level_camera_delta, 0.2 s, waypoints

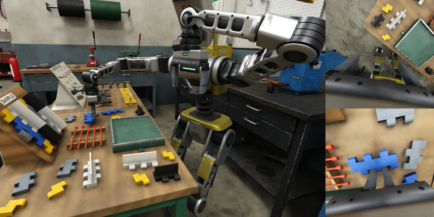R -369 374 910, 0 100 0, -38 0 92, 19. L 88 135 600, 0 100 0, -67 0 74, 110. Base. Camera 412, 1 34 94, 100 -2 0

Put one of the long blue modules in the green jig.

R505464499500503500481 L500500500 B500500500
